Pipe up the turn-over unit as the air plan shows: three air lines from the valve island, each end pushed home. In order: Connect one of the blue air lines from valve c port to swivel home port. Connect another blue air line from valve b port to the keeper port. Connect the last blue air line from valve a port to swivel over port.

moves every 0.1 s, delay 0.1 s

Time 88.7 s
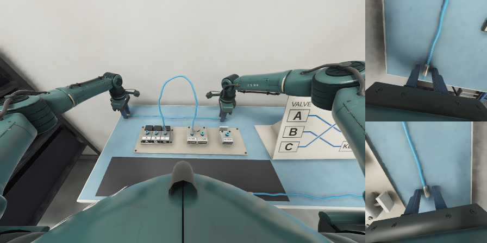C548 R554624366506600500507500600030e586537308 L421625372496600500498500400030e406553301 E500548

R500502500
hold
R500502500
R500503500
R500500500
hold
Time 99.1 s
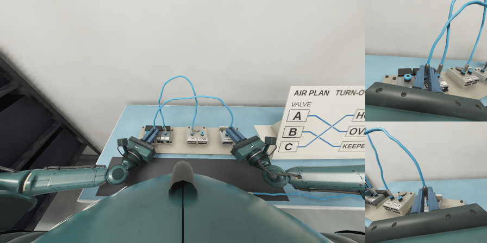C548 R550602331459506591591500541010e629554263 L471607333543502590590500457010e382574265 E500548

hold
hold
hold
R500502501
R500505501
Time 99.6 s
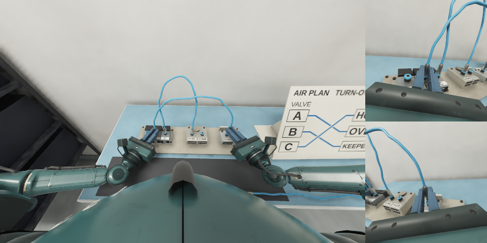C548 R550603332459506591591500541010e629554264 L471607333543501590590500457010e382574265 E500548

R500507501
R500507501
R500508500
R500509500
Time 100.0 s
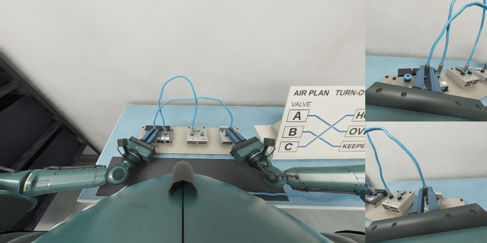C548 R550604332459505591591500541010e628555264 L471607333543501590590500457010e382574265 E500548

R500507500
R500507500
R500508501
R500509501
